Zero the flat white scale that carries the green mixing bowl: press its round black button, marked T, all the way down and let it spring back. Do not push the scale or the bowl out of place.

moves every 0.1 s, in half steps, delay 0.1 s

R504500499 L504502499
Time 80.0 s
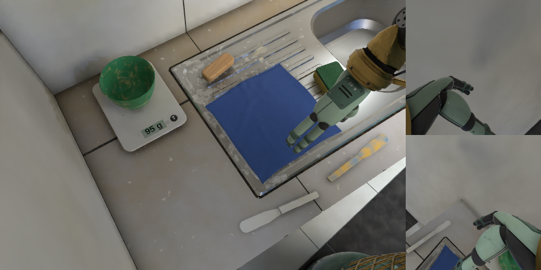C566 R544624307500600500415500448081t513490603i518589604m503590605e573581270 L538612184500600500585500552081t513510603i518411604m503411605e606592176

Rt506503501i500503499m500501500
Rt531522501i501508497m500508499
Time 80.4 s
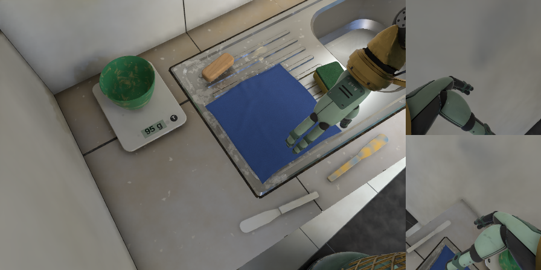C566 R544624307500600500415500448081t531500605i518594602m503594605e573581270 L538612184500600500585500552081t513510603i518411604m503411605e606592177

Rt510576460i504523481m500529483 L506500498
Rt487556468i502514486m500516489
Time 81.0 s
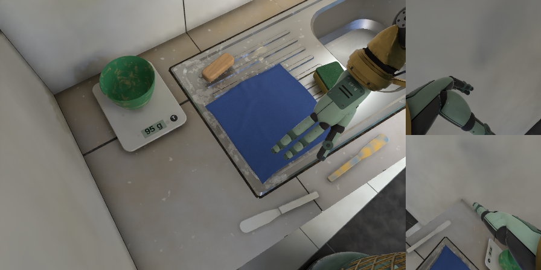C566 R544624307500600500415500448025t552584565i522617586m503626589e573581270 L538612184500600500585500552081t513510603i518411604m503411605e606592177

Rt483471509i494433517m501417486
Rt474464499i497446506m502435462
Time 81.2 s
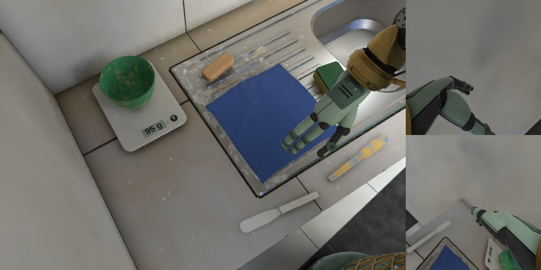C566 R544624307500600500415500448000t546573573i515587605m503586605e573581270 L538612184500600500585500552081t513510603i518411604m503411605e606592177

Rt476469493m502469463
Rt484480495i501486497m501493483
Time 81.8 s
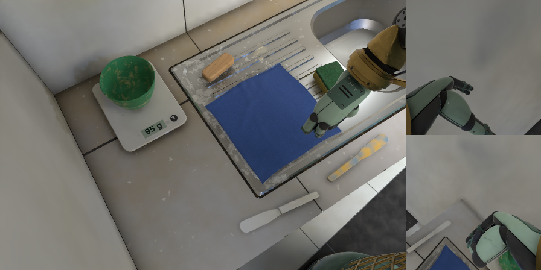C566 R544624307500600500415500448000t519538569i515541605m505537563e573581270 L538612184500600500585500552081t513510603i518411604m503411605e606592177

R491502505500506503500
R488502507498510504500
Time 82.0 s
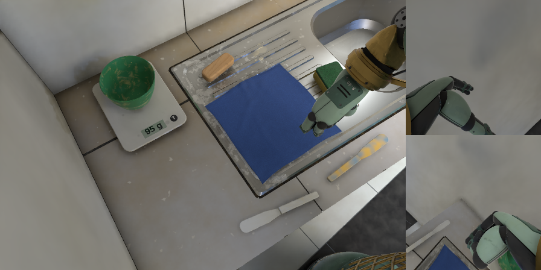C566 R543624307500600500414500449000t518538567i515540604m505536563e573581270 L538612184500600500585500552081t513510603i518411604m503411605e606592177

R480504511498512504500
R476508514499516506500
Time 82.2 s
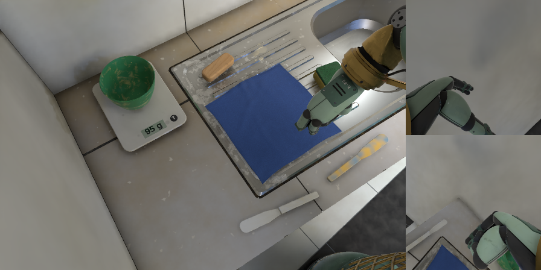C566 R541624308498600499412498453000t518537567i515540604m505536562e572581270 L538612184500600500585500552081t513510603i518411604m503411605e606592177

R470510517499518506500
R464512519499520506500
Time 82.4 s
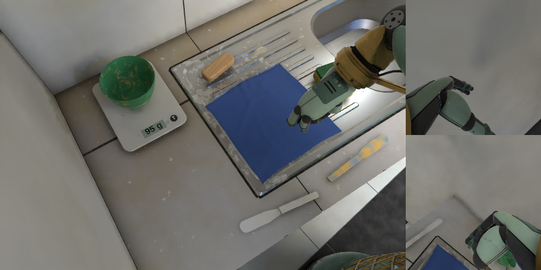C566 R538625310497600499409496458000t518537567i515539604m505536562e571582271 L538612184500600500585500552081t513510603i518411604m503411605e606592177

R461514521499524508500
R458516524500526510500
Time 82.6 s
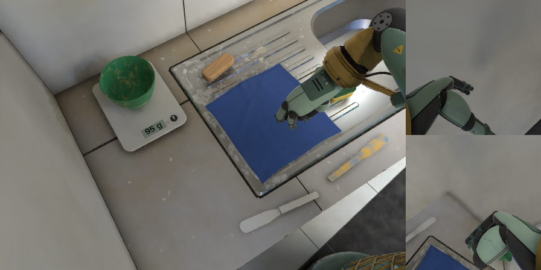C566 R533627312495600499406495466000t518537567i515539604m505536562e569584272 L538612184500600500585500552081t513510603i518411604m503411605e606592176

R456518525500526510500
R453520527499528508500
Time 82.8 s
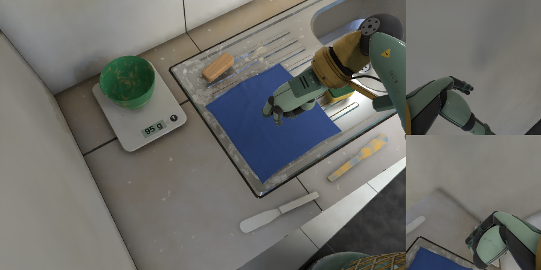C566 R528629315491600499404491475000t518537567i515539604m505536562e567585272 L538612184500600500585500552081t513510603i518411604m503411605e606592176

R451522529497530510500
R450524527499530511500
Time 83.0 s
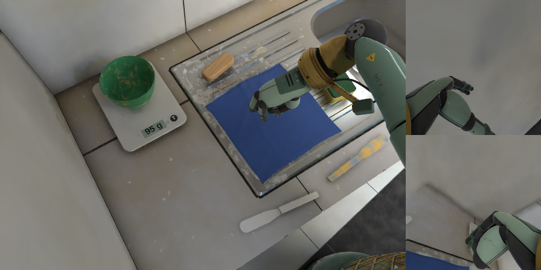C566 R522631318489599499402489486000t518537567i515539604m505536562e564587273 L538612184500600500585500552081t513510603i518411604m503411605e606592176

R450528527500530510500
R448530528499532511500
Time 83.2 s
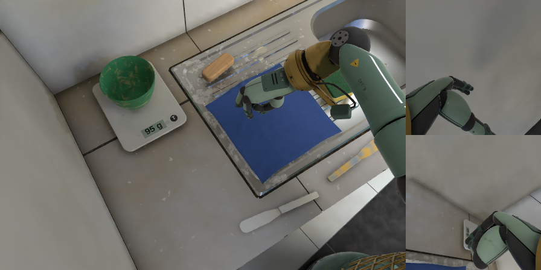C566 R516634321485599500401485497000t518537567i515539604m505536562e562589274 L538612184500600500585500552081t513510603i518411604m503411605e606592176

R448534528499532511500
R448536528500532510500
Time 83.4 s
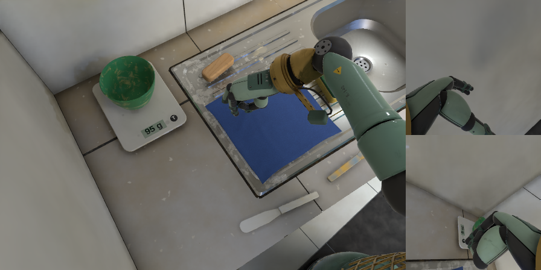C566 R510638325481598501402481509000t518537567i515539604m505536562e559592274 L538612184500600500585500552081t513510603i518411604m503411605e606592176

R448538528500530510500
R448536528499530511500
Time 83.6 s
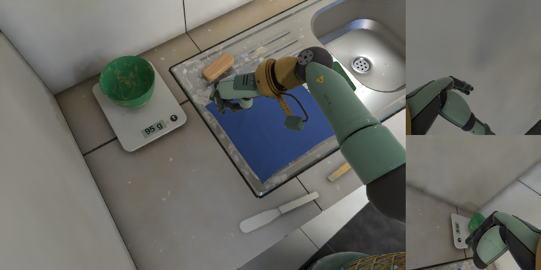C566 R504642328479598503404479520000t518537567i515539604m505536562e556595274 L538611184500600500585500552081t513510603i518411604m503411605e606592176

R450534527499528511500
R452534526500528510500
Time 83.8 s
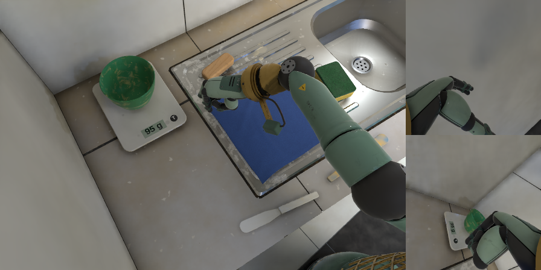C566 R496647332475597505409475533000t518537567i515539604m505536562e552601276 L538611184500600500585500552081t513510603i518411604m503411605e606592176

R455534523500526510500
R461536521500524510500
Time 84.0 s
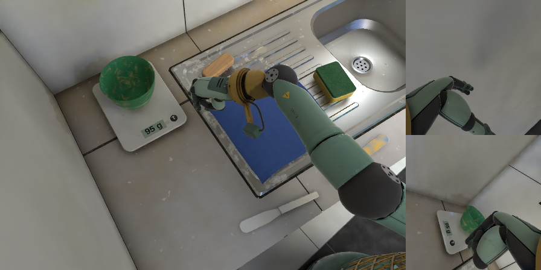C566 R492650334473596507413473540000t518537567i515539604m505536562e551604276 L538611184500600500585500552081t513510603i518411604m503411605e606592176

R467534519501520507500
R470530517501518507500
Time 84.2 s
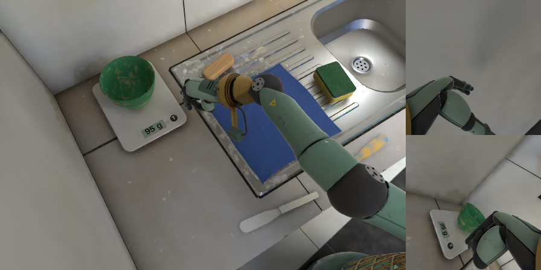C566 R486655337471595510418470549000t518537567i515539604m505536562e548610278 L538611184500600500585500552081t513510603i518411604m503411605e606592176

R476524514501516507500
R483522511499514506500
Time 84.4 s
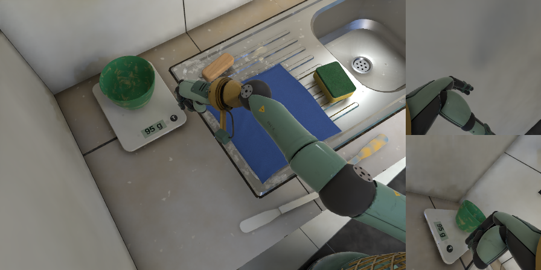C566 R484657339470595511421468553000t518537567i515539604m505536562e548612279 L538611184500600500585500552081t513510603i518411604m503411605e606592176

R489516506500510503500 L507502499
R496510501500506503500
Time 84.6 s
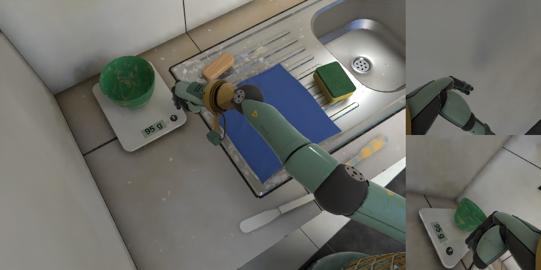C566 R481659340469594512424468557000t518537567i515539604m505536562e547616280 L538611184500600500585500552081t513510603i518411604m503411605e606592176

R500506500
hold
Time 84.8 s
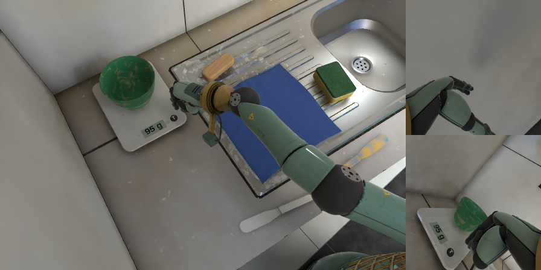C566 R480660340468594513426467558000t518537567i515539604m505536562e546617280 L538611184500600500585500552081t513510603i518411604m503411605e606592176

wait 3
R507498497
R511498494
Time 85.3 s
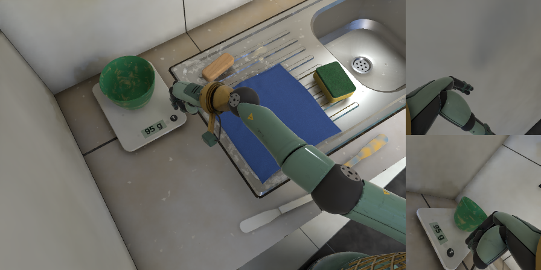C566 R480661341468594513426467558000t518537567i515539604m505536562e546618281 L538611184500600500585500552081t513510603i518411604m503411605e606592176

R511498494
R509498495
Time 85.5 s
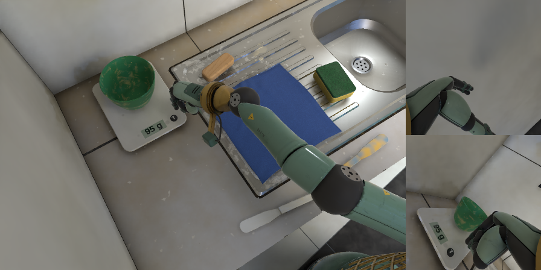C566 R481660340468594513426467558000t518537567i515539604m505536562e546617280 L538611184500600500585500552081t513510603i518411604m503411605e606592176

hold
hold
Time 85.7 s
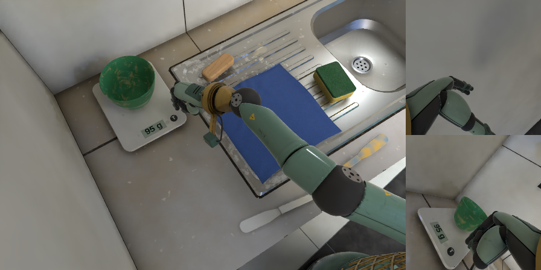C566 R481660340468594513426467558000t518537567i515539604m505536562e546617280 L538611184500600500585500552081t513510603i518411604m503411605e606592176

R504504499
R503510498
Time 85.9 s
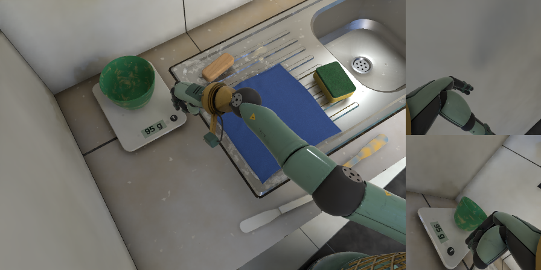C566 R481660340468594513426467558000t518537567i515539604m505536562e546617280 L538611184500600500585500552081t513510603i518411604m503411605e606592176

R502516499
R500520500
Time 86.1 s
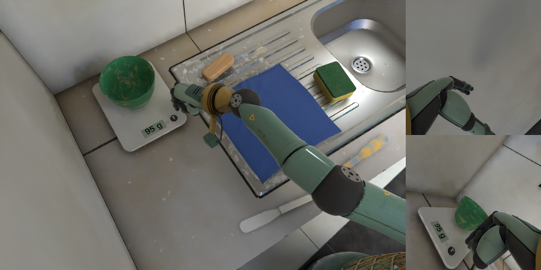C566 R481661340468594513426467558000t518537567i515539604m505536562e546618280 L538611184500600500585500552081t513510603i518411604m503411605e606592176

R498522501
R497522502500502500500
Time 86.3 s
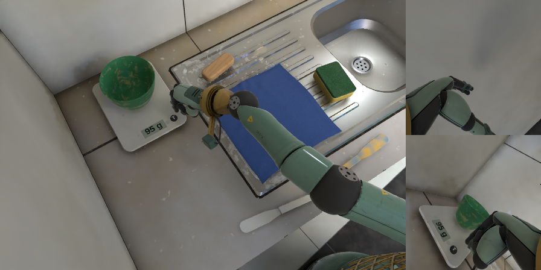C566 R480664340468594513426467558000t518537567i515539604m505536562e546619281 L538611184500600500585500552081t513510603i518411604m503411605e606592176

R498522501
R500520500
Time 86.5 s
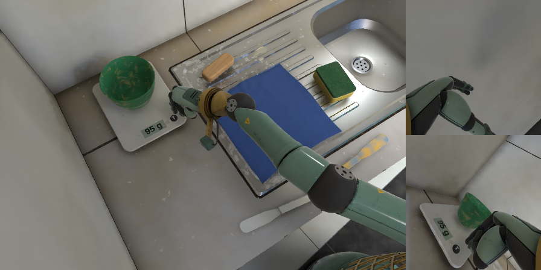C566 R479667341469594513426467559000t518537567i515539604m505536562e546623283 L538611184500600500585500552081t513510603i518411604m503411605e606592176

R500516500
R502510499
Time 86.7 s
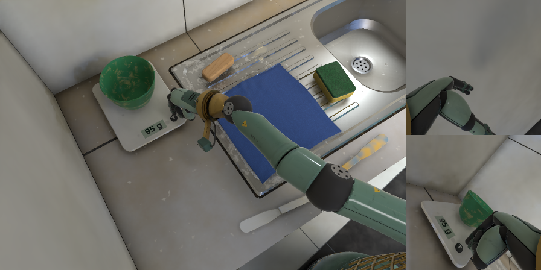C566 R478669341469594513426467559000t518537567i515539604m505536562e546624283 L538611184500600500585500552081t513510603i518411604m503411605e606592176

R506504498
R507500497
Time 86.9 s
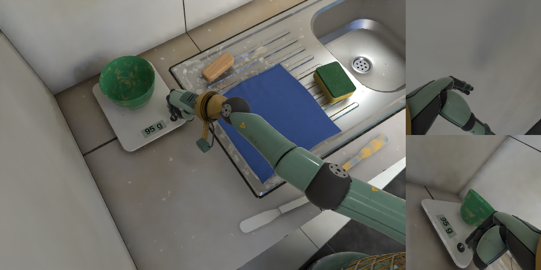C566 R477670342469594513426467559000t518537567i515539604m505536562e546626284 L538611184500600500585500552081t513510603i518411604m503411605e606592176

hold
hold
hold
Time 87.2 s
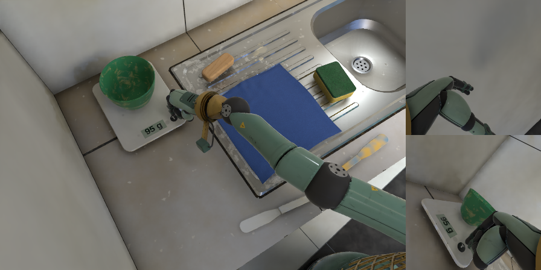C566 R477671342469594513426467559000t518537567i515539604m505536562e546626285 L538611184500600500585500552081t513510603i518411604m503411605e606592176

hold
R509498495
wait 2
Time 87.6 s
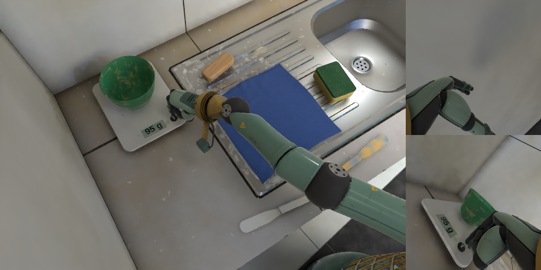C566 R478671342469594513426467559000t518537567i515539604m505536562e546626284 L538611184500600500585500552081t513510603i518411604m503411605e606592176

hold
R507502497
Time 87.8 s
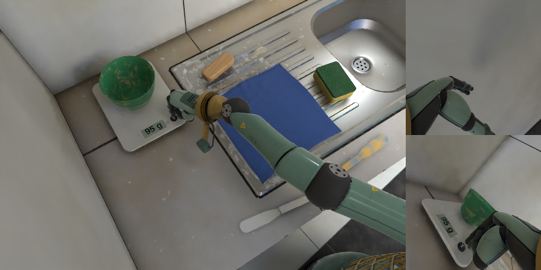C566 R478670342469594513426467559000t518537567i515539604m505536562e546626284 L538611184500600500585500552081t513510603i518411604m503411605e606592176

R506504498
R505506496
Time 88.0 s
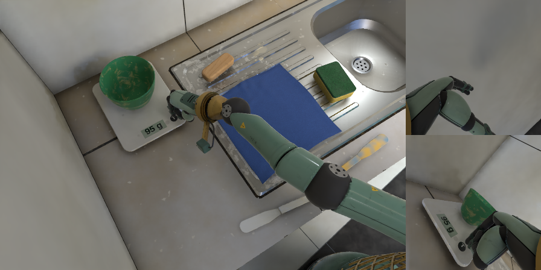C566 R478671342469594513426467559000t518537567i515539604m505536562e546626284 L538611184500600500585500552081t513510603i518411604m503411605e606592176

R506508495
R507508497
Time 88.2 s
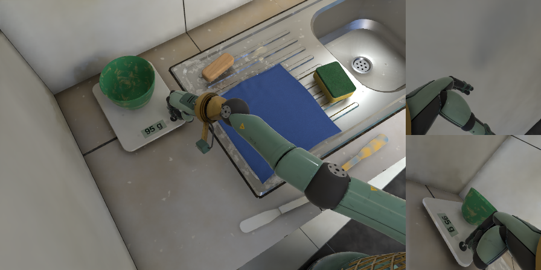C566 R477672342469594513426467559000t518537567i515539604m505536562e546627285 L538611184500600500585500552081t513510603i518411604m503411605e606592176

R507506497
R509506495
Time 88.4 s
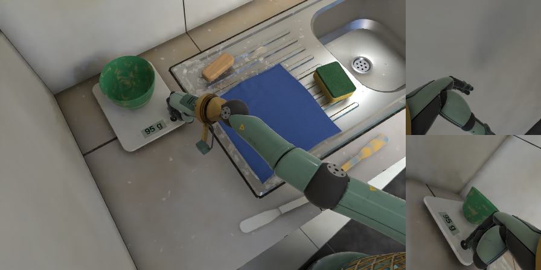C566 R477673342469594513426467559000t518537567i515539604m505536562e546628285 L538611184500600500585500552081t513510603i518411604m503411605e606592176

R509504495
R506504495i500499500
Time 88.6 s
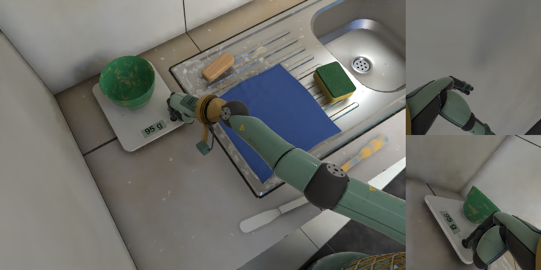C566 R477674342469594513426467559000t518537567i515540604m505536562e546628285 L538611184500600500585500552081t513510603i518411604m503411605e606592176

R506504495
R506504495
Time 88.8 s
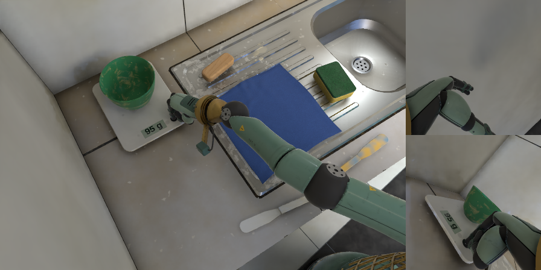C566 R477674342469594513426467559000t518537567i515540604m505536562e546628285 L538611184500600500585500552081t513510603i518411604m503411605e606592176

Ri500501500
R506504498
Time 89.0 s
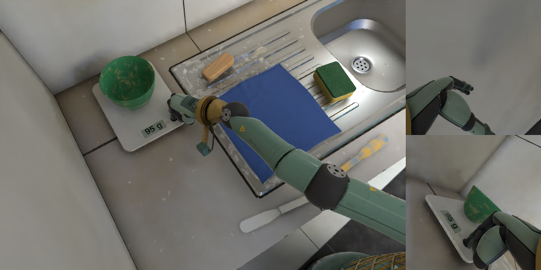C566 R477674341468594513426467559000t518537567i514540605m505536562e546629285 L539611184500600500585500552081t513510603i518411604m503411605e606592176

hold
Ri500501500
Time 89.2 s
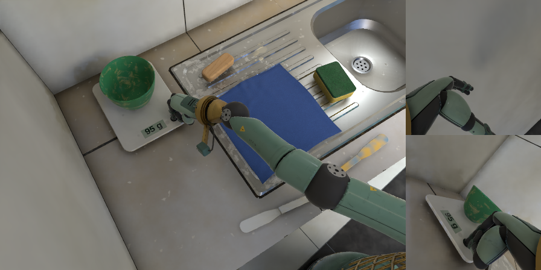C566 R477674342468594513426467559000t518537567i515539604m505536562e546629285 L538612184500600500585500552081t513510603i518411604m503411605e606592176

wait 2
R505498496
R505494496
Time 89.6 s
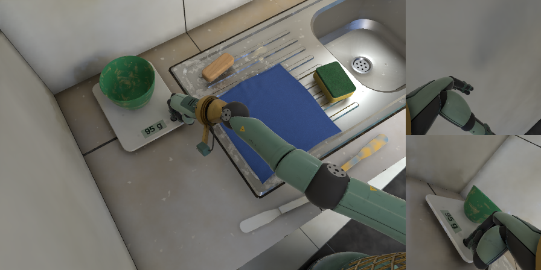C566 R477674342468594513426467559000t518537567i515539604m505536562e546629285 L538612184500600500585500552081t513510603i518411604m503411605e606592177

R506488498
R507482497
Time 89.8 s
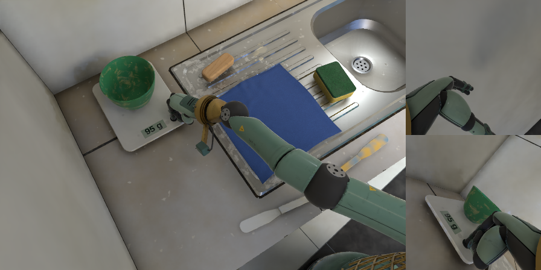C566 R477674342469594513426467559000t518537567i515538604m505536562e546629285 L538612184500600500585500552081t513510603i518411604m503411605e606592176

R509476495i500501500
R511474494
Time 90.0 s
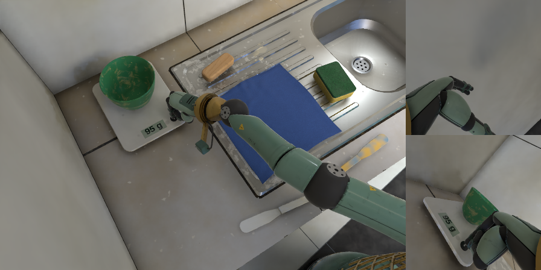C566 R477672342469594513426467559000t518537567i515538604m505536562e546627285 L538612184500600500585500552081t513510603i518411604m503411605e606592176

R509478495i500501500
R507482497i499500500
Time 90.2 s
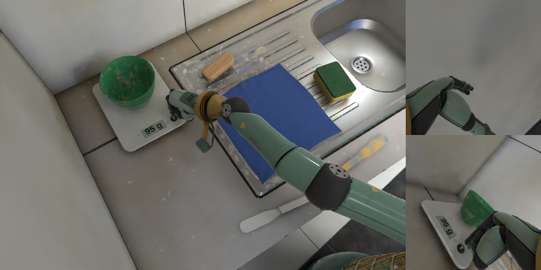C566 R477669341469594513426467559000t518537567i515538604m505536562e546625284 L538611184500600500585500552081t513510603i518411604m503411605e606592176

R507488497i499500500
Ri500501501
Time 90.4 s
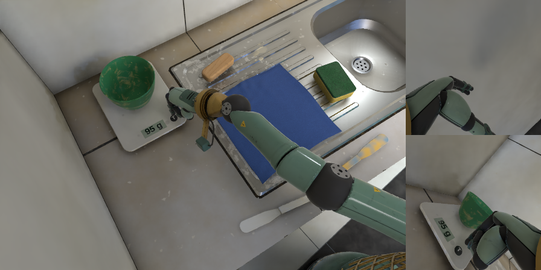C566 R477667341469594513426467559000t518537567i515538604m505536562e546625284 L538611184500600500585500552081t513510603i518411604m503411605e606592176

Ri500502501
hold
hold
